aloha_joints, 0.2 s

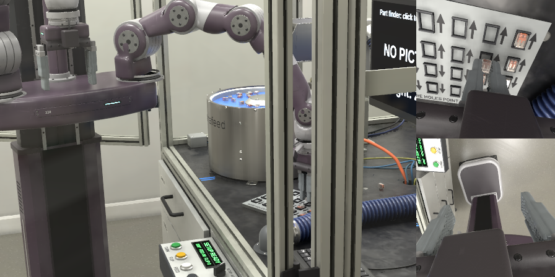R joints -19 1 4 121 0 54 19, 337 -93 402, 0 0 -100, 0 -100 0, 94. L joints 40 66 20 66 0 29 64, 416 490 40, 0 0 -100, 97 25 0, 12. Torso joints 779. Base. Camera 1789 -535 673, -85 46 -27, 48 88 -4
[0.702, 1.146, 0.343, 1.154, -0.001, 0.501, 1.124, 0.13, -0.331, 0.019, 0.070, 2.105, 0.000, 0.948, 0.330, 1.00, 0.779, 0.000, 0.000, 0.000]

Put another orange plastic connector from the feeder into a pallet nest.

[0.703, 1.159, 0.343, 1.145, -0.001, 0.498, 1.124, 0.09, -0.331, 0.019, 0.070, 2.105, 0.000, 0.948, 0.330, 1.00, 0.779, 0.000, 0.000, 0.000]
